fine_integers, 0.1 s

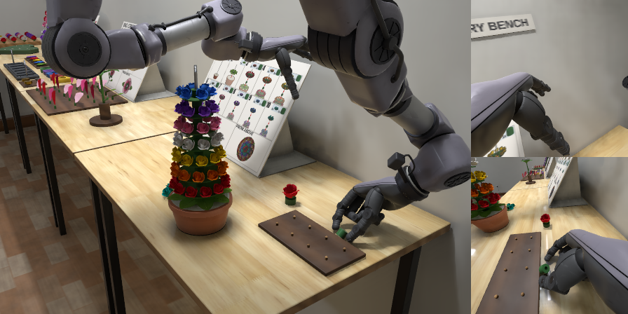R 359 -106 15, -60 9 -79, 33 93 -15, 17, tips 15 24 124, 22 69 125, 5 43 74, -11 40 66, -27 38 60. L 462 115 257, 45 -49 -75, -82 11 -56, 96, tips 15 12 123, 26 -105 124, 5 -106 125, -16 -106 122, -40 -102 103. Base. Camera -211 -575 468, 51 76 -39, 83 -56 0
35932,-10552,1514,-4821,-24419,419,1732,1516,2378,12436,2243,6875,12515,500,4345,7423,-1132,4030,6603,-2704,3759,5960,46203,11500,25653,-17422,22905,-10905,9600,1505,1204,12307,2592,-10547,12442,500,-10624,12529,-1612,-10634,12168,-3973,-10205,10317,0,0,0

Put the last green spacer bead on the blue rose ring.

35923,-10555,1512,-4821,-24417,419,1091,1516,2978,12436,2243,6575,12515,500,4308,7406,-1134,4029,6641,-2705,3761,6018,46198,11496,25656,-17423,22905,-10907,9600,1500,1194,12310,2591,-10540,12445,500,-10616,12531,-1611,-10632,12169,-3972,-10201,10319,-24,21,0
